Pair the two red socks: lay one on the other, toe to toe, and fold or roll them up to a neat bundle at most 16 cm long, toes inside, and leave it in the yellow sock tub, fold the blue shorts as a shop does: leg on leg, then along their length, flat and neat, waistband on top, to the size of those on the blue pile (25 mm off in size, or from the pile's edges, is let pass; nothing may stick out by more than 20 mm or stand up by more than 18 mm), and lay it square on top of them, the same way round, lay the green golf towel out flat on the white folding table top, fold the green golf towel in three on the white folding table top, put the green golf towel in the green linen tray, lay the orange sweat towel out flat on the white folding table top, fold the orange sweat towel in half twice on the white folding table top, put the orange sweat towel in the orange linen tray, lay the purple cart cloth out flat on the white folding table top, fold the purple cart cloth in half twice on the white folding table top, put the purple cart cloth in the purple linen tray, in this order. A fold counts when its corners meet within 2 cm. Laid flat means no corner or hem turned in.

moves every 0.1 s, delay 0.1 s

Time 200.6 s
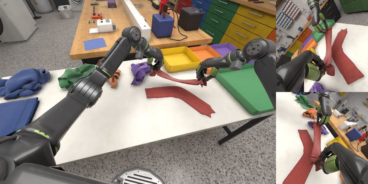C549 R584597358500600499434500575004t516540621i521558624m504560624r488557622l472559609e614575273 L527598381507599512401509489003t516459622i520441625m504441624r488443622l473442609e455579320 E511549

R525498503 L526498505502501499500
R516498502500501499500l500499500 L516499502
R507498501t500504499i499496499m500498500r500499500l501498500 L507499500501500499500
Rr500498500 L501499500501500499500
Rl500498500
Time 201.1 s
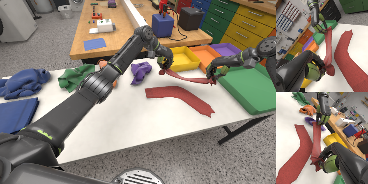C549 R594597360500600500435500576003t516541622i521558625m504559624r488556622l472558609e615573273 L538598383509599514401510491003t516459622i520441625m504441624r488443622l473442609e466573320 E511549

Rt501505499i500496499m500498500
Rl500499500
Ri500495499r500499500
R498499499t501506498m500498499l500499500 L497499498
R497499499i500494498r500498500l500498500
Rm500497499 L497499499
